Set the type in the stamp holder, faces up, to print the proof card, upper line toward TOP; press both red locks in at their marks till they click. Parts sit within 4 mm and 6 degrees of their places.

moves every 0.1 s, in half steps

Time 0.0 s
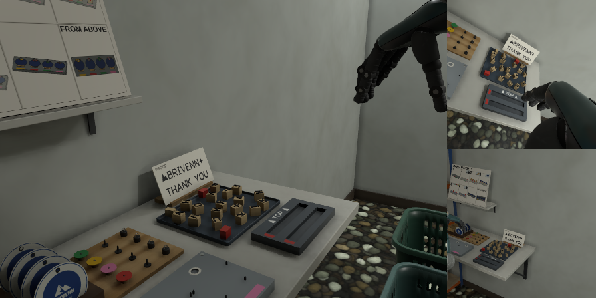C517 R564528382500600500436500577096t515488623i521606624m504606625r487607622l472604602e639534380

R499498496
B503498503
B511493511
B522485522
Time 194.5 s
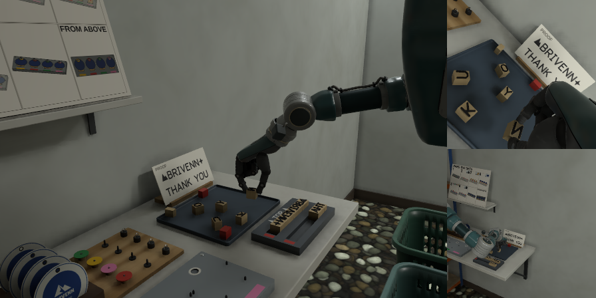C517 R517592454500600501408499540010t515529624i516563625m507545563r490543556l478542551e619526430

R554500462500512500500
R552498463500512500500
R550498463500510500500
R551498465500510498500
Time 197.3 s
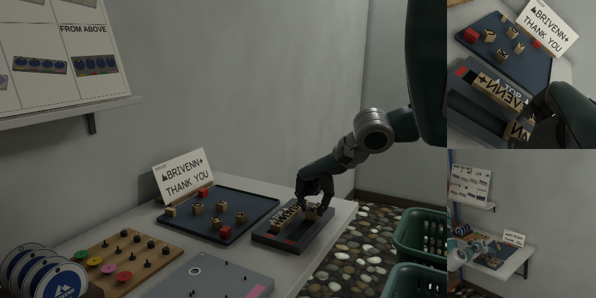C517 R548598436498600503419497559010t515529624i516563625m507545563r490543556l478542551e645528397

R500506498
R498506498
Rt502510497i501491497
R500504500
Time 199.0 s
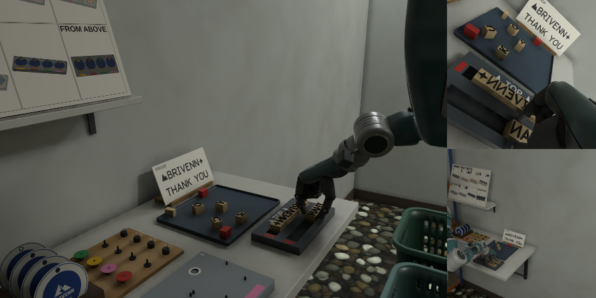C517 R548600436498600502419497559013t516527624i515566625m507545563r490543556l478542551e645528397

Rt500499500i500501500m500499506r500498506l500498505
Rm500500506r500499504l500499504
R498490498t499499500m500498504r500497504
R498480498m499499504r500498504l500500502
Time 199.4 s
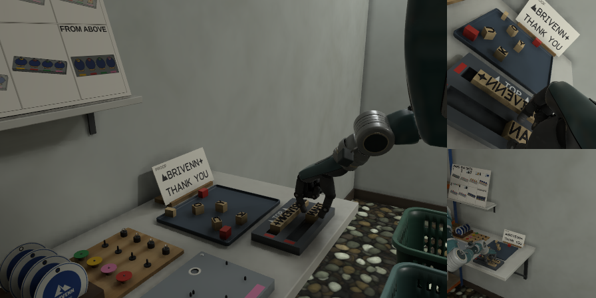C517 R548598436498600502419497559014t515526624i515568625m507543570r490540562l478540555e645528397

R498474498
R498476498500502500500m500500502r500500502
R488480500500512500500m500501502r500500502l501500502
R478488500500524498500
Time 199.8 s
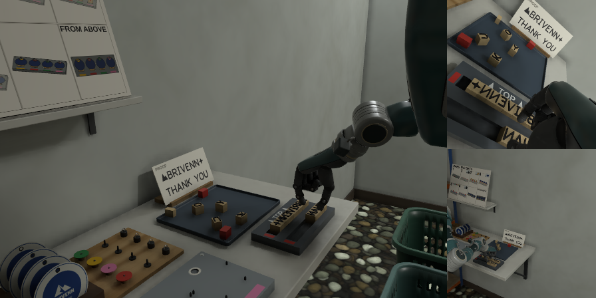C517 R547594437498600502423497564014t515526624i515568625m506543573r490539565l479540558e645528397

R469494497500532498500r500501501e468564479
R467498498500534500500t500499500i500501500m500501501l500499501
R469500499500534500500
R469500499500534500500
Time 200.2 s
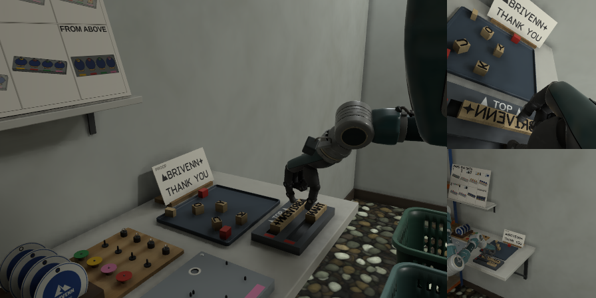C517 R540593436499600502441497581016t515525624i515569625m506544574r490540566l479539559e636543391

R469500499500534500500
R470498501500534498500t500499500
R467500500500534498500
R467500500500534500500
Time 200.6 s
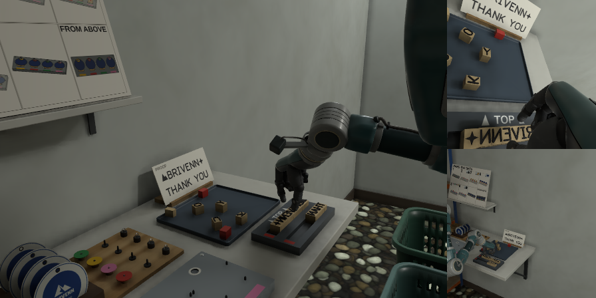C517 R534593437499600502464498593017t515525624i515569625m506544574r490540566l478539559e623556387

R467500500500534500500
R469500499500534500500t500499500i499501500e432540494
R469500499500534500500
R470500501500534498500i500501500
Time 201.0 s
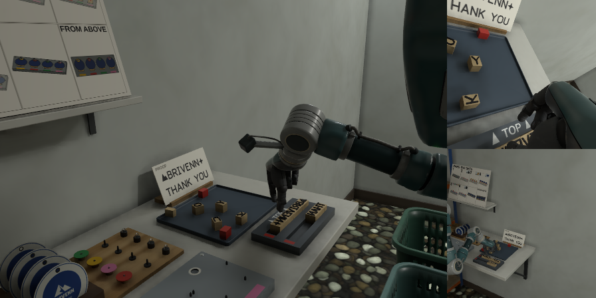C517 R527593437500600502489498599018t515524624i515570625m506544574r490540566l478539559e608565384

R468498502500534500500
R468498502500532500500
R471498499498532500500
R473498499500534500500
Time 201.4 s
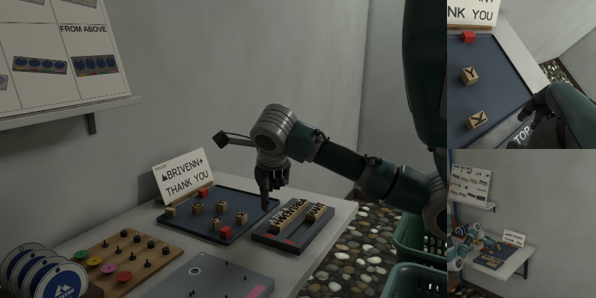C517 R520593438500600501514499599018t515524624i515570625m506544574r490540566l478539559e592571382

R473498499500534500500
R470498501500534500500
R469498499500534500500
R467500500500534500500e433500501
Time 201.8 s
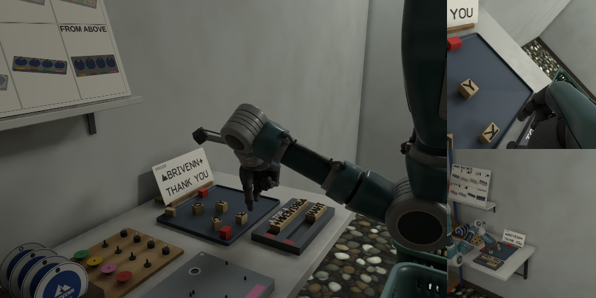C517 R515593438500600501536499593018t515524624i515570625m506544574r490540566l478539559e577573380

R467500500500534500500
R472500501500532500500
R480508499500524500500
R489516498500514500500
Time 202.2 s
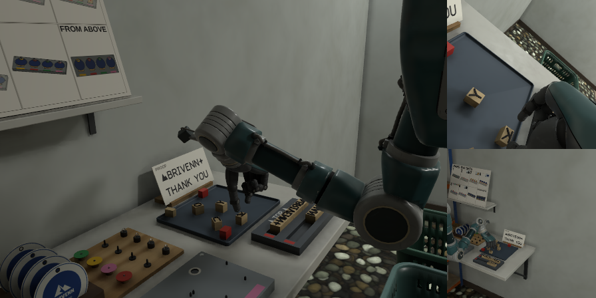C517 R508594439500600501556499583018t515524624i515570625m506544574r490540566l478539559e565572380

R499512496
hold
hold
R500500498
hold
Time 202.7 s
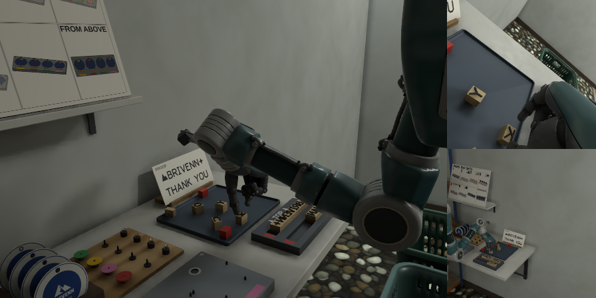C517 R508596439500600500558499581018t515524624i515570625m506544574r490540566l478539559e564572379

R500504498
R500508498
R500510498498500500500
R500510498
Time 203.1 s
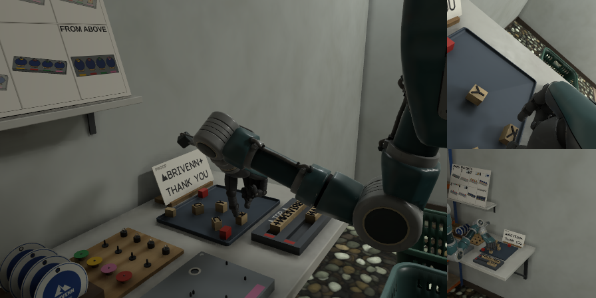C517 R508597439500600500558500581018t515524624i515570625m506544574r490540566l478539559e564572379

R500510498
R499508496
R499506496
R500506498
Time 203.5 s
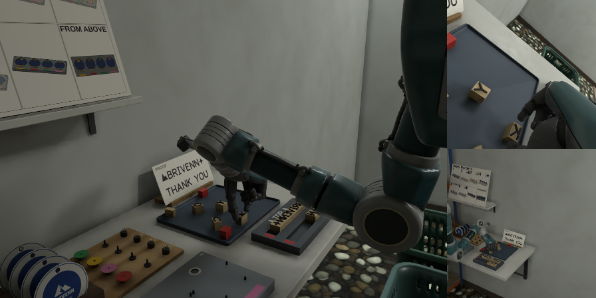C517 R508599438500600499558500581018t515524624i515570625m506544574r490540566l478539559e564572379

R500508498
R500508498
hold
R502500498
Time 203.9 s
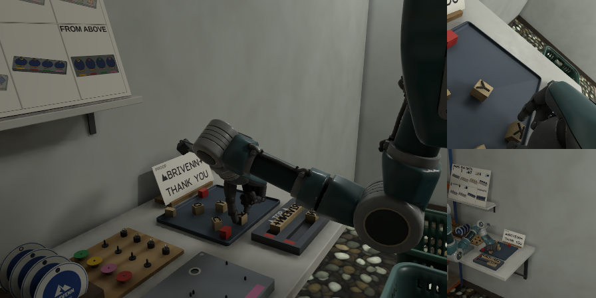C517 R508601439500600500558500581018t515524624i515570625m506544574r490540566l478539559e564572378

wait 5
R502498498
hold
hold
hold
Rt501504500i500495500
hold
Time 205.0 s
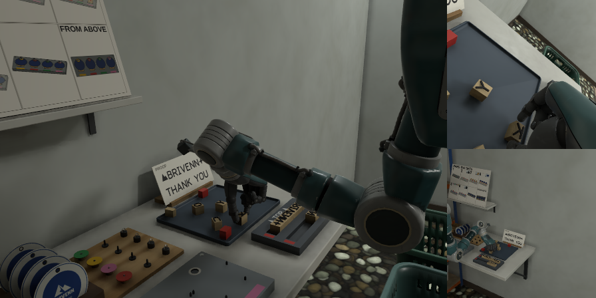C517 R508601439500600500558500581015t515526624i515568625m506544574r490540566l478539559e564572378

Rt500504500i500495500
Rt500503500i500495500
Rt500503500i500495500
Rt500501500i500497499
